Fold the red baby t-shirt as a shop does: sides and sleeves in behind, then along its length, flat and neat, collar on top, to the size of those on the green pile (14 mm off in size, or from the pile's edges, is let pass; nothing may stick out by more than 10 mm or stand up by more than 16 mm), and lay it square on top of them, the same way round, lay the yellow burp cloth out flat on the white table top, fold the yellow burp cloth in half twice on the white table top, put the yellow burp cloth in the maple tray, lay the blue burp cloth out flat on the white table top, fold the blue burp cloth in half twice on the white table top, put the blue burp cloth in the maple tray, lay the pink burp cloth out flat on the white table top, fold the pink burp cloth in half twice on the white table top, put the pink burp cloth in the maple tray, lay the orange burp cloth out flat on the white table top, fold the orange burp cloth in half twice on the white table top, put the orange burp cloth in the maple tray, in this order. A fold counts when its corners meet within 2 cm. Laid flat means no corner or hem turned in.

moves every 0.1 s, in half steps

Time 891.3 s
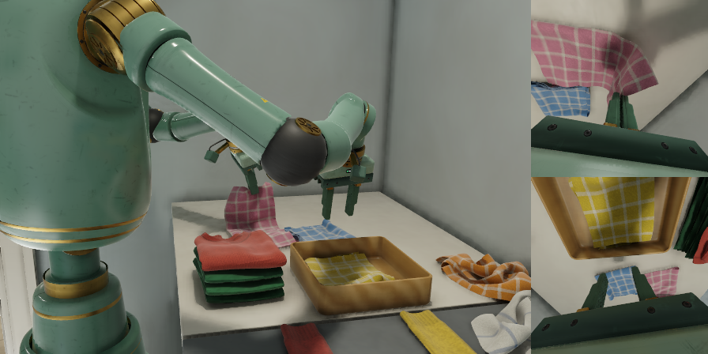C513 R538577491496597525406505466043e509528412 L494579544521593530466479592002e425541570

L515502445
L517512446497498500500
L514522449494496500500
L512526452493496499500
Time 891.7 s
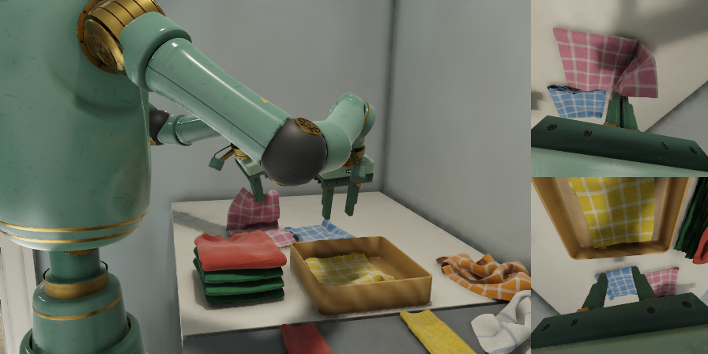C513 R538577491496597525406505466043e509528412 L497582532520593531464478591002e430541560

L512528455493496499500
L514528459493498499500
L513528463492498501500
L511528468489498501500
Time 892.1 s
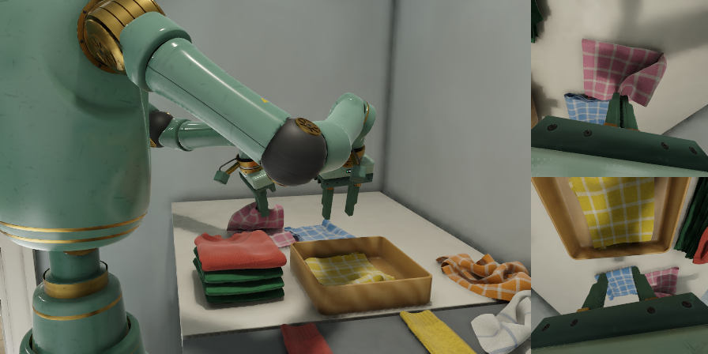C513 R538577491496597525406505466043e509528412 L500588523519595526462483591002e433541553

L508526475487498500500
L504524480490498499500
L503516487493498499500
L501506496496500499500
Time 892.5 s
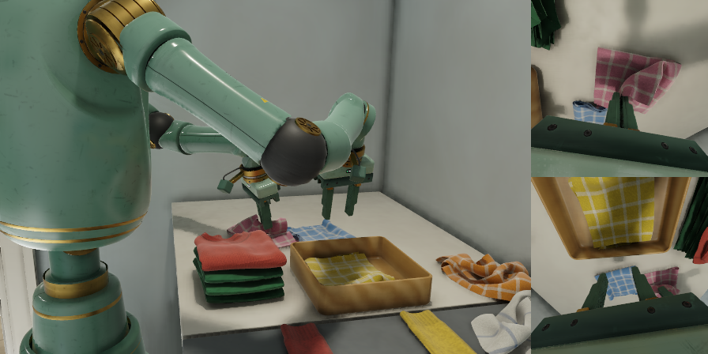C513 R538577491496597525406505466043e509528412 L502594518518596519461489591002e433541550

hold
hold
L500500500
L507508498498500496500
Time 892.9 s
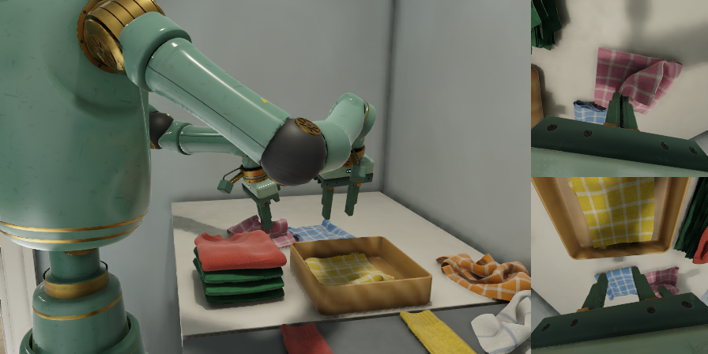C513 R538577491496597525406505466043e509528412 L502594518518597518461490592002e433541551

L513514498496500492500
L515518497496500489500
L515518497498500490500
L510510498498500493500
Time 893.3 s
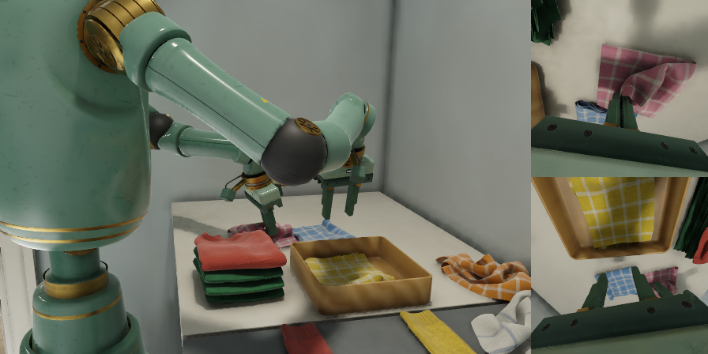C513 R538577491496597525406505466043e509528412 L505597518524596516461494592002e433542550

hold
hold
hold
hold
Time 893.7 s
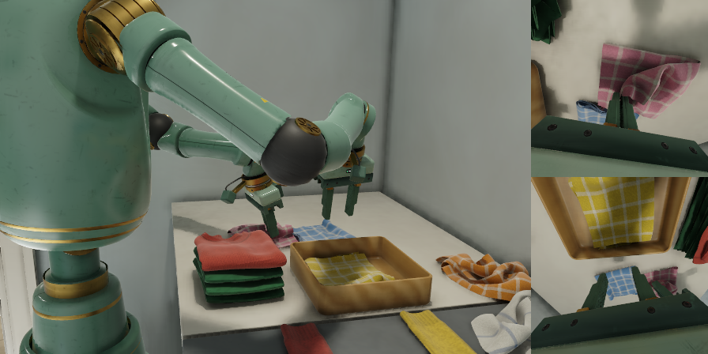C513 R538577491496597525406505466043e509528412 L505598517526595516461496592002e432542551

hold
L500500497500500500515
L500500494498500499512
L501500493
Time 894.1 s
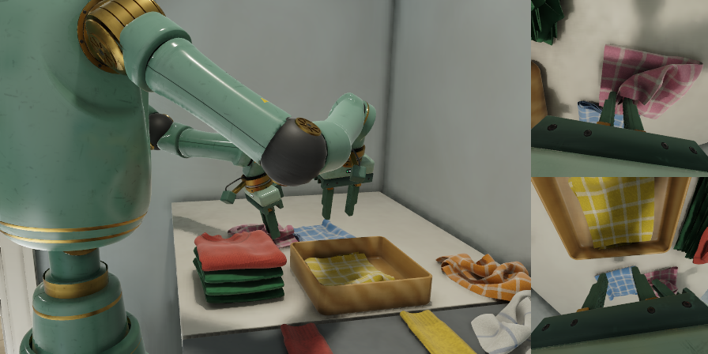C513 R538577491496597525406505466043e509528412 L505598517526595515461496592014e432542550

L504500493498500499510
L503500490
L503500490498500499506
L505500488
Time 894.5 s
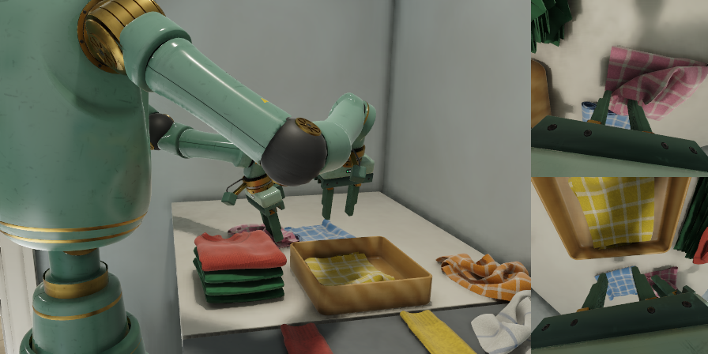C513 R538577491496597525406505466043e509528412 L507599515527595514461497592030e433542549

L506502487497502497500
L506502484
L503500484497500497500
L504500483
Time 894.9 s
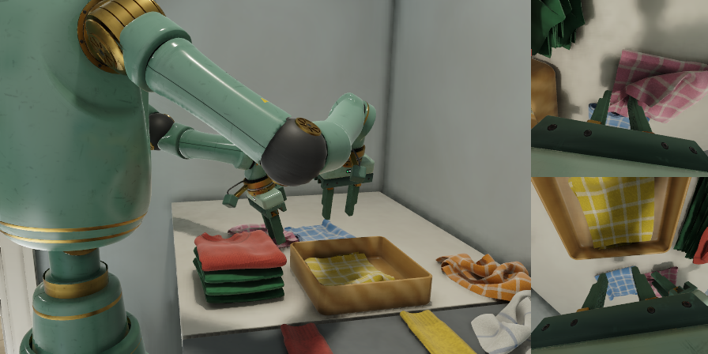C513 R538577491496597525406505466043e509528412 L508599511529595512461500592030e433542547

L504500483496500499500
L506498484494500498500
L506496487
L505494488497500497500
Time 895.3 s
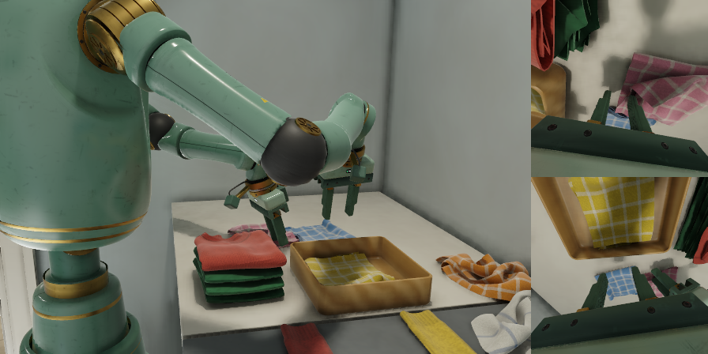C513 R538577491496597525406505466043e509528412 L509599508530595509461503592030e434541545

L505492488
L502490491497500500500e506494502
L500486497
L499482502
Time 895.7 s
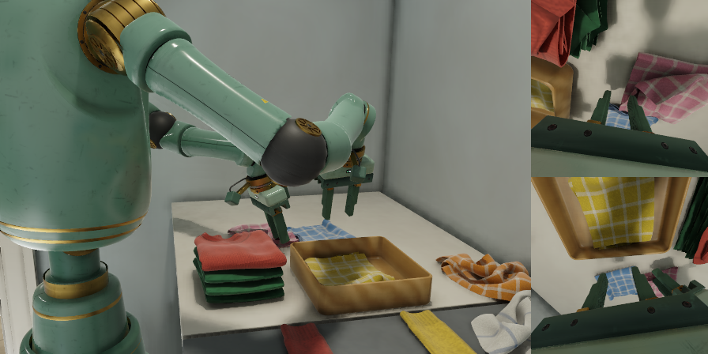C513 R538577491496597525406505466043e509529412 L510597506530595508461505592030e435540545

L499480502500500497500
L497476500
L496476502
L497476503
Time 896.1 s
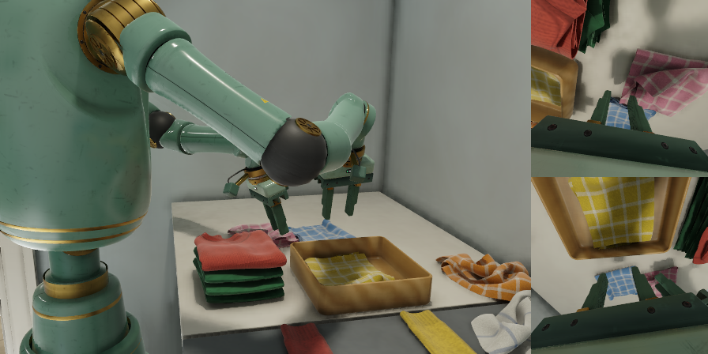C513 R538577491496597525406505466043e509528412 L509591507531595508461505592030e435540547

L497478503
L496486502
hold
hold
hold
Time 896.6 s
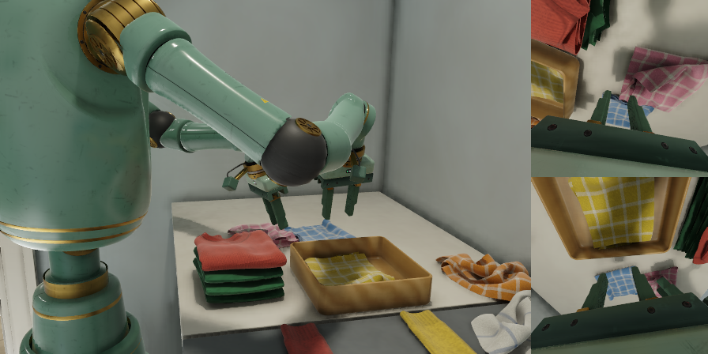C513 R538577491496597525406505466043e509528412 L509589507531595508461505592030e435540548

hold
L496500502502506501500
L488500505503516503500e489510507
L479500509505526504500e479520509
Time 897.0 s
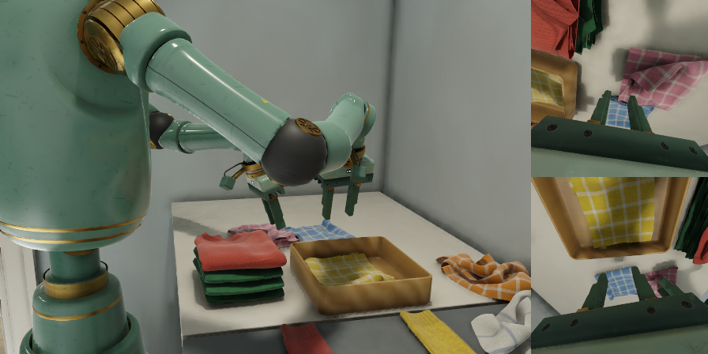C513 R538577491496597525406505466043e509528412 L507589508530595507469503595030e434541548

L471500515506536502500e470528511
L465500523507544504500e459534515
L459498530512552505500e452538514
L452498541516558503500e443542515
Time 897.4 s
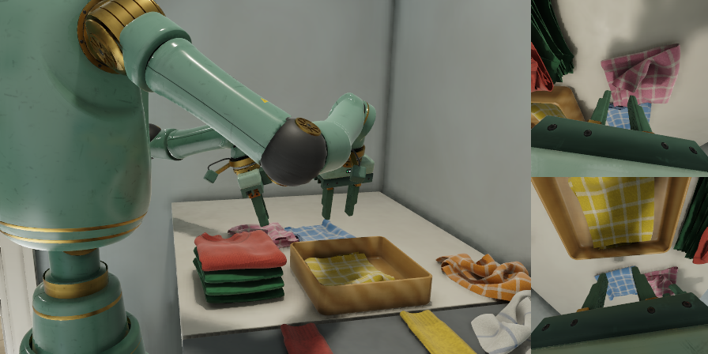C513 R538577491496597525406505466043e509528412 L500589513530595503500497600030e425548551

L448498553517562501500e435544515
L440498565520564501500e427542515
L435496574524562502500e423538514
L433494577529562503500e423532511
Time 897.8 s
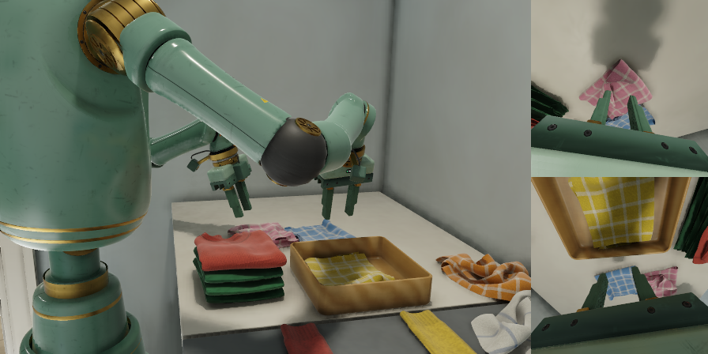C513 R538577491496597525406505466043e509528412 L487588526530595503546483587030e409558555

L430492580531560503500e423528508
L430490580533556504500e424522506
L432490574532550506500e431516504
L436490566528542508500e438512505
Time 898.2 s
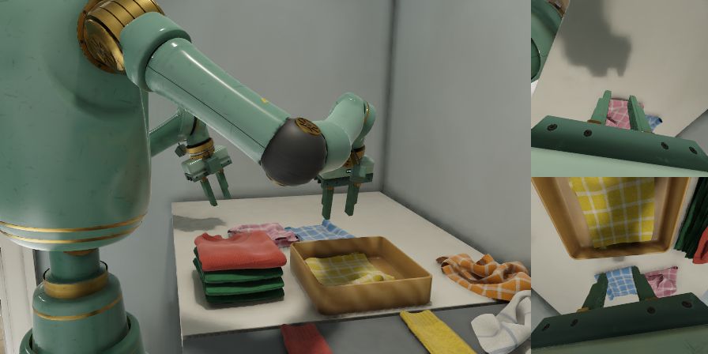C513 R538577491496597525406505466043e509528412 L470585545531594513580467550030e392562558

L444490554525536508500e449508504
L455490543522528508500e460504500
L470492529516518506500e474502499
L483496514507510504500e488502498
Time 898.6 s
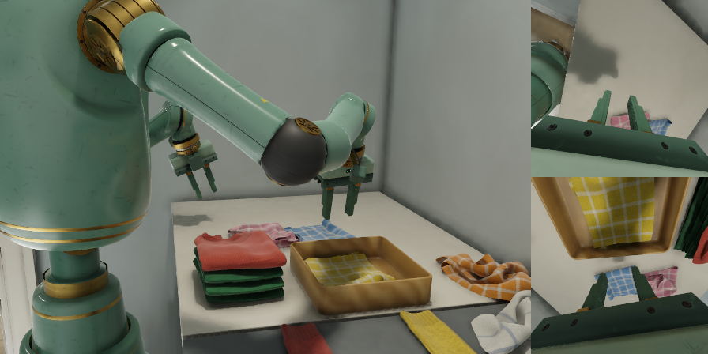C513 R538577491496597525406505466043e509528412 L462583554530593519589465529030e383564559

hold
hold
R493500505498494499500
R488500511495488496500 L500498500
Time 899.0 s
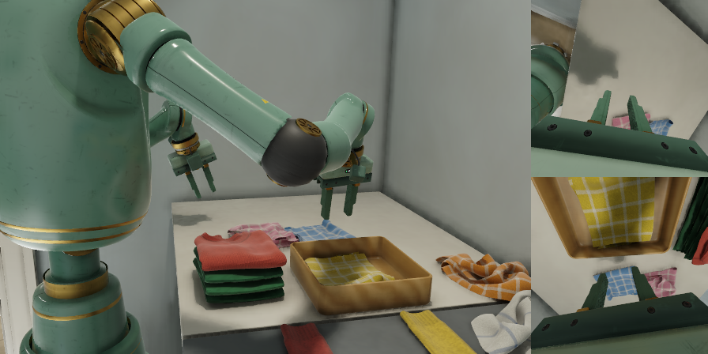C513 R537577491496597524407505463043e509529412 L462583554529594520590466528030e382564558

R484500516494484495500
R481500516494482495500
R479500516494480495500
R475500518495478493496
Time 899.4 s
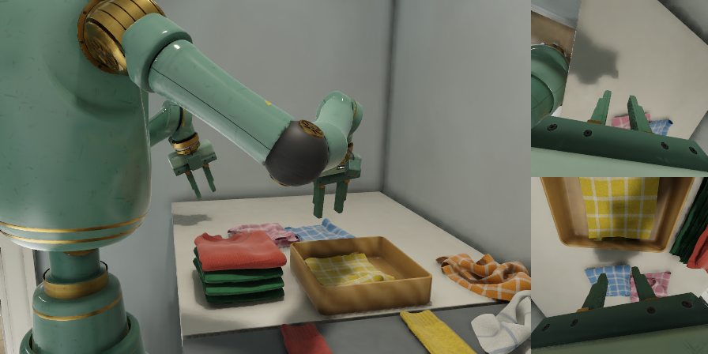C513 R533578495497598519414507450043e510530416 L462583554529594520590466529030e383564558

R473500519494476492500
R472502521491474492500e500512528
R472502521491474492500e500514531
R471502522494472492500
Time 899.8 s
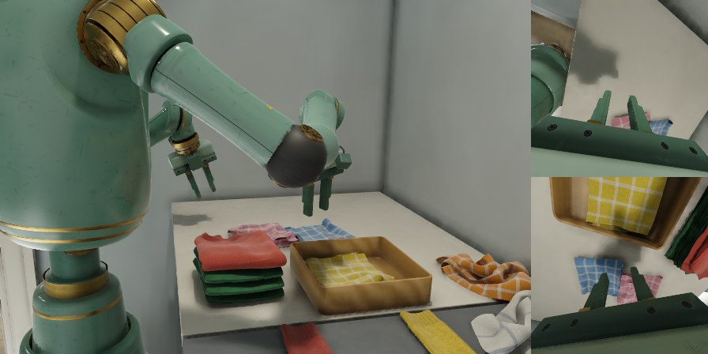C513 R527578500500599513426509433039e511532422 L462583554529594520590466529030e383564558

R469500524492472491500
R467502524491472492500
R464504524491470492500
R465504523492470491496
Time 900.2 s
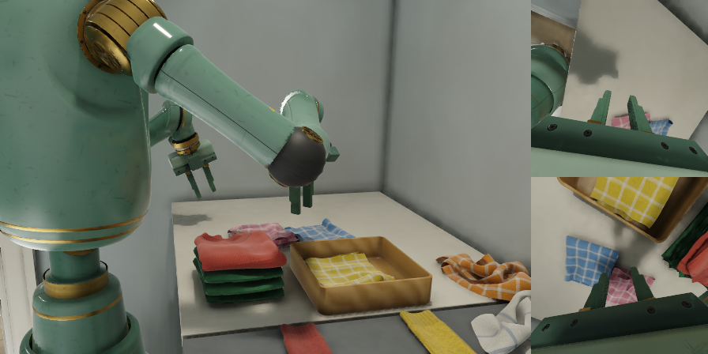C513 R520579505504600507444508418037e511534429 L462583554529594520590466529030e383564558

R464506524494472495500
R462508526496470499500
R462512526496470502500
R462516526496470502500
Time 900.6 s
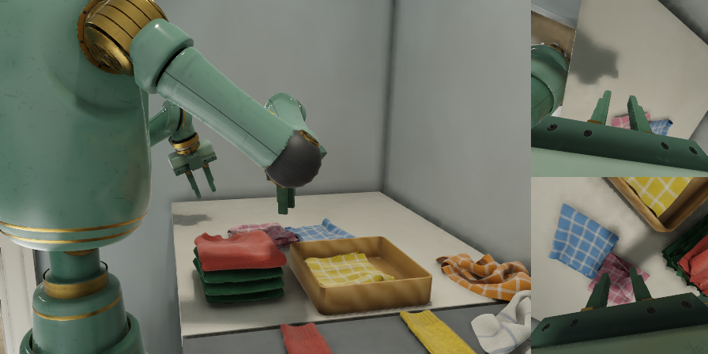C513 R511581511504600504464505407035e511536436 L462583554529594520590466529030e383564558

R464520524496472502500
R464522524497472503500
R466522521497474503500
R466522518496476502500e481522523
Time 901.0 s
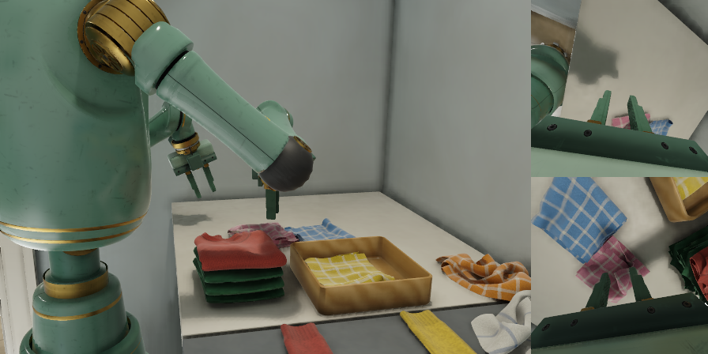C513 R504586516501600502484502401035e508539443 L462583554529594520590466529030e383564558

R467522517499478502500e479520522
R470522517499480502500e483516520
R473518514499482502500
R477514512499486502500
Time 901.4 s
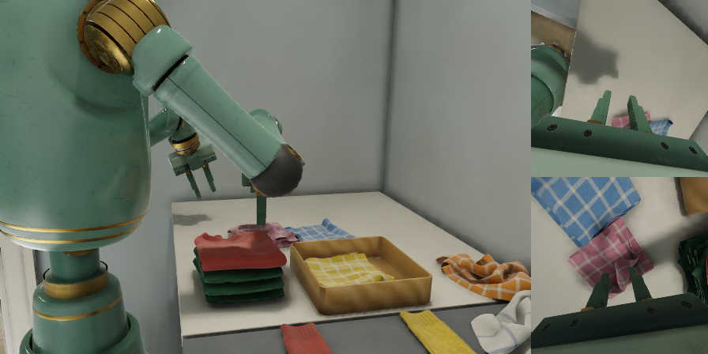C513 R498591520500600500499500400035e504543448 L462583554529594520590466529030e383564558

R485508508500492500500
hold
hold
R501498498500500500500
R501500498
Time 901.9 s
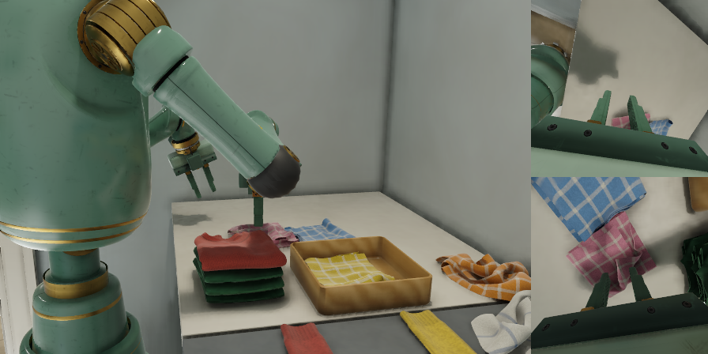C513 R496592520500600500501500400035e503544449 L462583554529594520590466529030e383564558

R500508500
R500518500
R498526499
R498530499
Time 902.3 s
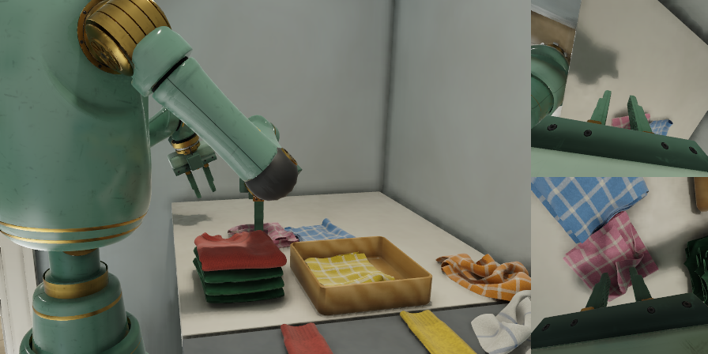C513 R497595520500600500501500400035e502545448 L462583554529594520590466529030e383564558

R498528499
R498522499
R497514500
R500506500500498500500
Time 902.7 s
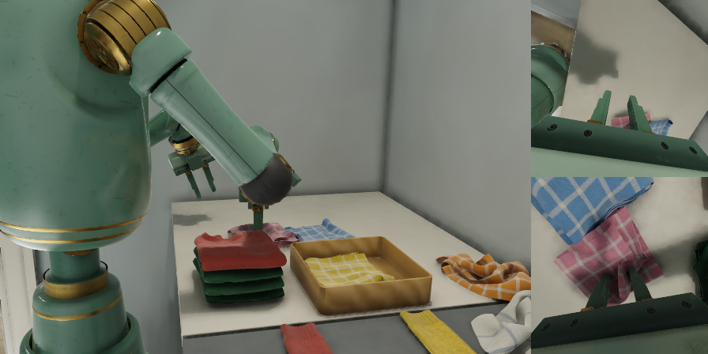C513 R496600520500600500501500400035e500547448 L462583554529594520590466529030e383564558

R500502500
hold
R498500499
R498502499501500498496
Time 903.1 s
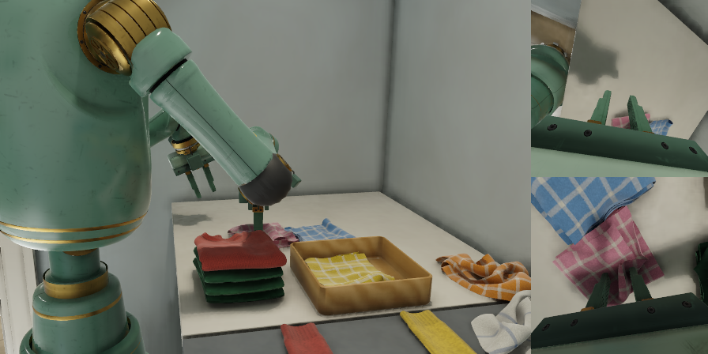C513 R496601520500600500502500400035e500547448 L462583554529594520590466529030e383564558

R500502497
R501502496500500500496
R501502496
R500502497500500500496
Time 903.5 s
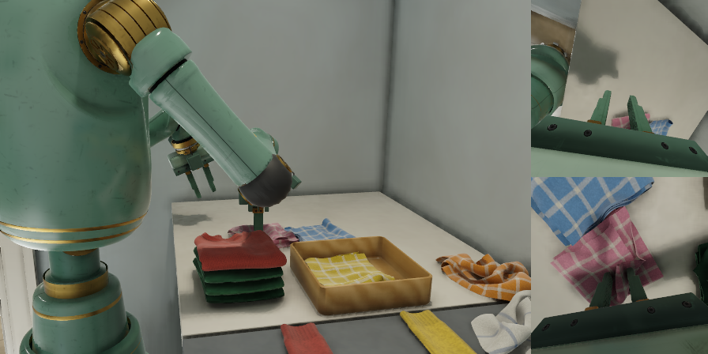C513 R496601520500600500502500400023e500547447 L462583554529594520590466529030e383564558

R500502494
R500502494500500500496
R500500494
R500500494500500500496
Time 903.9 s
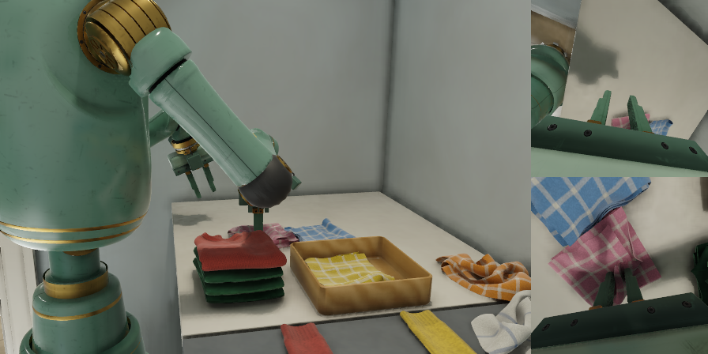C513 R496601519500600500502500400019e500547446 L462583554529594520590466529030e383564558

R500502494
R498502496500500500496
R500500494
R501502496500500500497
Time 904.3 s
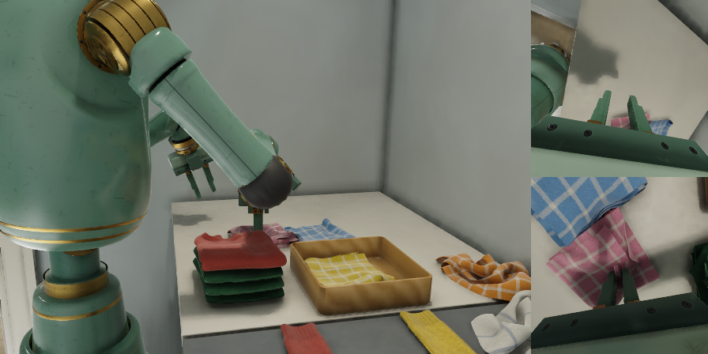C513 R496602517500600500502500400010e500547445 L462583554529594520590466529030e383564558

R501502496
R500500494500500500497
hold
R500502497
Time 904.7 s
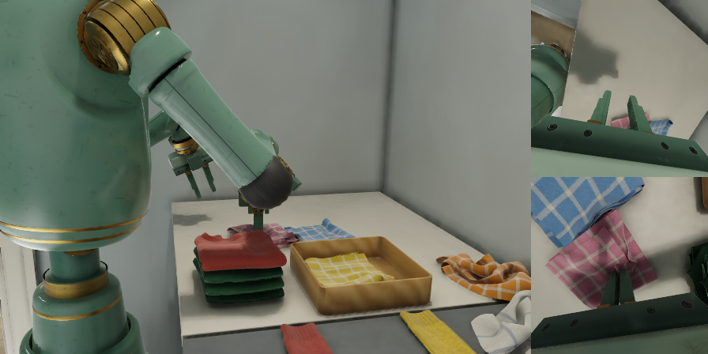C513 R496602517500600500502500400005e500547444 L462583554529594520590466529030e383564558

hold
R498502499
hold
hold
R498500499
hold
hold
R500502500
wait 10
R500500500
hold
hold
hold
hold
hold
R498502499
hold
hold
hold
hold
hold
hold
R500500500
hold
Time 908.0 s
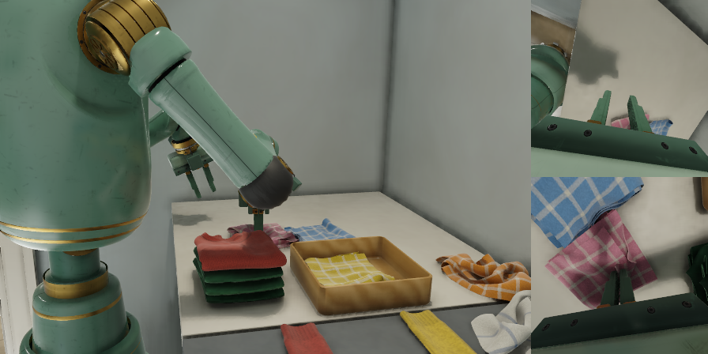C513 R496602516500600500502500400004e500547444 L462583554529594520590466529030e383564558

hold
R498502499
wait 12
R500500500
hold
hold
R498502499
hold
hold
R497492497499508502500
R495484496499516502500
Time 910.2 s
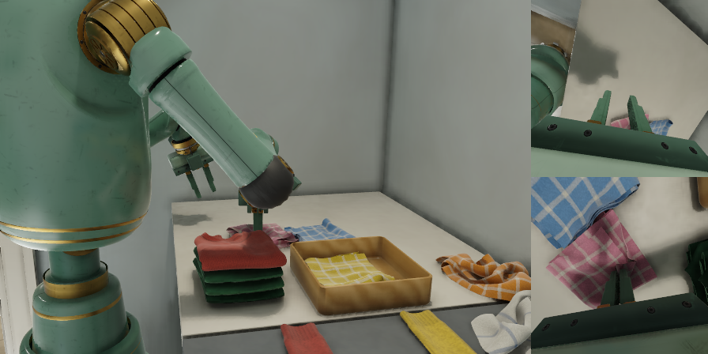C513 R496601516500600500500500400004e500547444 L462583554529594520590466529030e383564558

R495478496500518500495
R495476493500520500500
R494474492500524500500
R495474493500526500500
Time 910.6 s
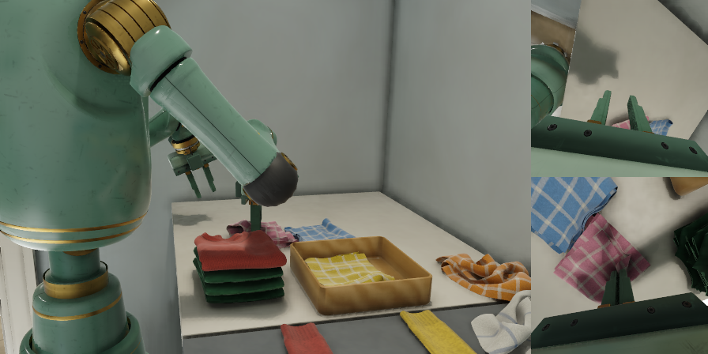C513 R495595515500600500481500402003e502545443 L462583554529594520590466529030e383564558

R495480493500526500500
R498486493499528502500
R499494492499530502500
R501498493500532500500
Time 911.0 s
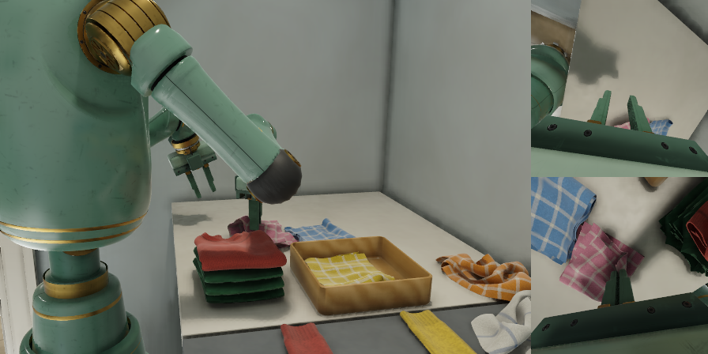C513 R495593513500600500460500408003e503544442 L462583554529594520590466529030e383564558

R498498493500532500500
R498498493500532500500
R499500492500532500500e494504492
R499500492500532500500
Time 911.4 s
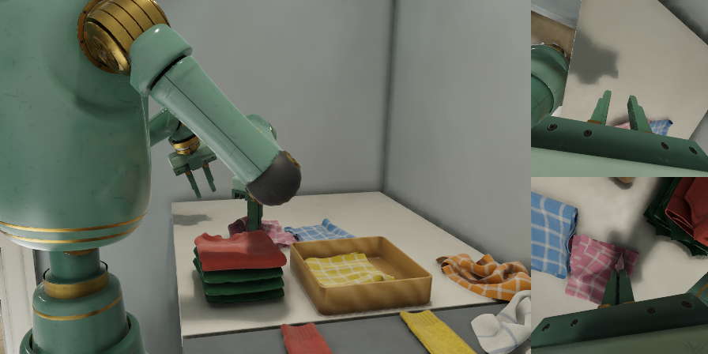C513 R495593512500600500439500421003e503544440 L462583554529594520590466529030e383564558

R501498493500532500500
R501500493500532500500
R500500494500530500500
R500500494500528500500
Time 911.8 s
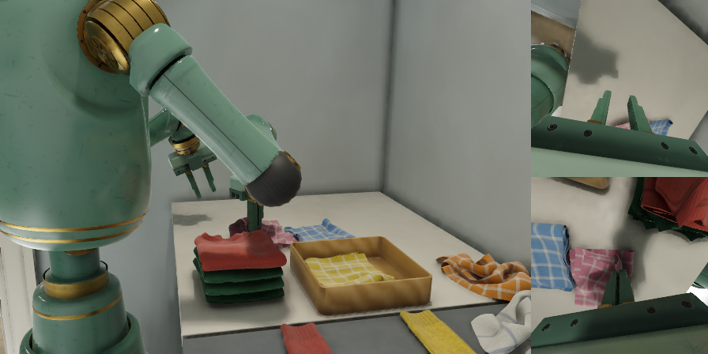C513 R495593510500600500422500438003e503544439 L462583554529594520590466529030e383564559

R501504496502528501500
R500508497502526501500
R500512497502524501500
R503514497502522501500
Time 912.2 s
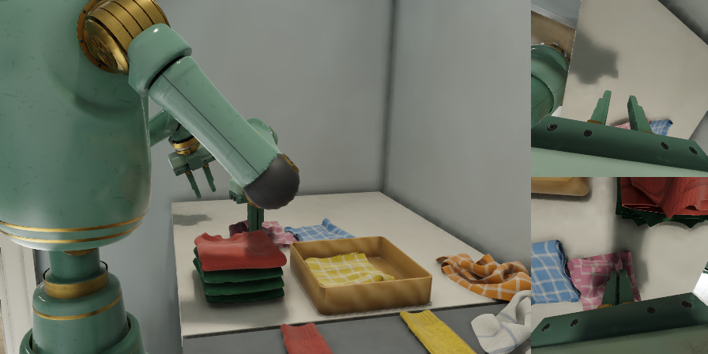C513 R495594510499600501412500453003e502545437 L462583554529594520590466529030e383564559

R503512497502520501500
R501510498501516498500
R500506500501508498500
hold
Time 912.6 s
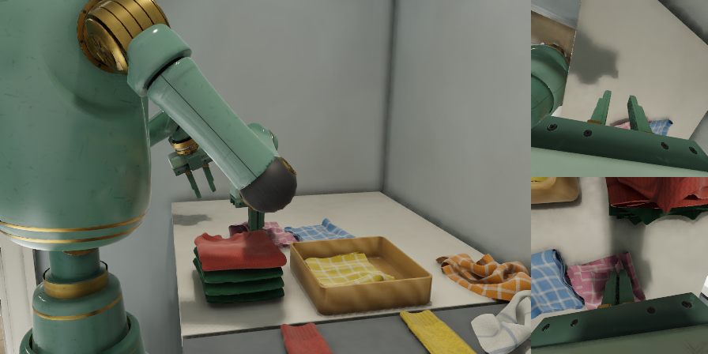C513 R495597509500600502407500463003e501546436 L462583554529594520590466529030e382564559

hold
R502502501
R503504503
R503504505500502500500
R505502507
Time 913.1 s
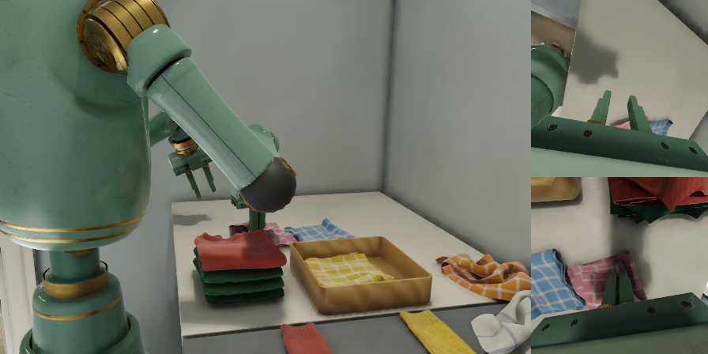C513 R496598510499600502407500463003e501546437 L462583554529594520590466529030e383564559

R503502505
R500502503500500500515
R500502500500500500511
hold
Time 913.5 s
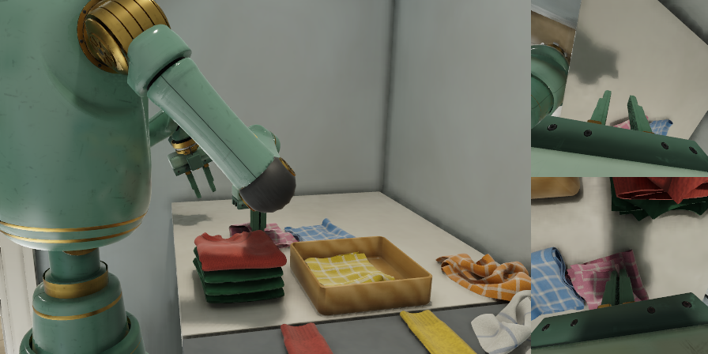C513 R496598511499600502407500463003e501546437 L462583554529594520590466529030e383564559

hold
hold
hold
R500498500500500500512
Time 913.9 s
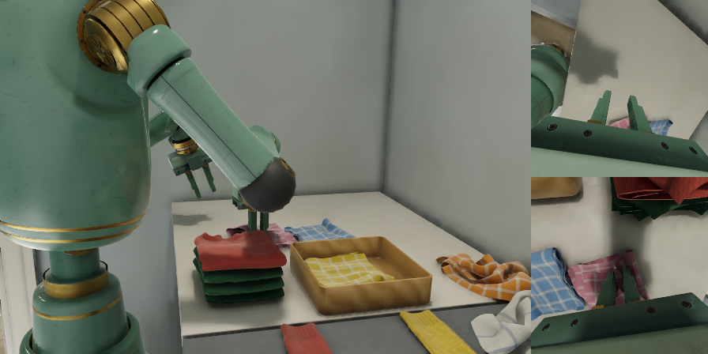C513 R496598511499600502407500463014e501546437 L462583554529594520590466529030e383564559

R500500500
hold
hold
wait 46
R499500502500500500504
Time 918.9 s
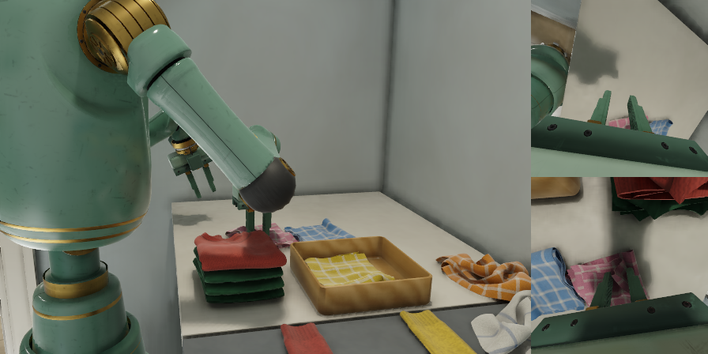C513 R496598511499600502407500463026e501546437 L462583554529594520590466529030e382564559

R496500499
R493498496
R484498491e492508494
R475500489
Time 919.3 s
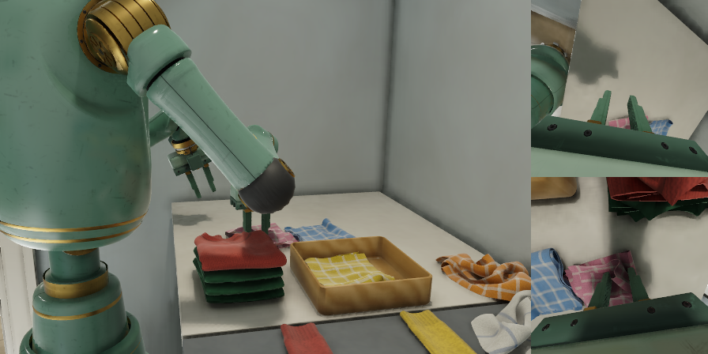C513 R495598510499600502407500463030e500547437 L462583554529594520590466529030e383564558

R469498490
R471496488
R472496487
R473492488
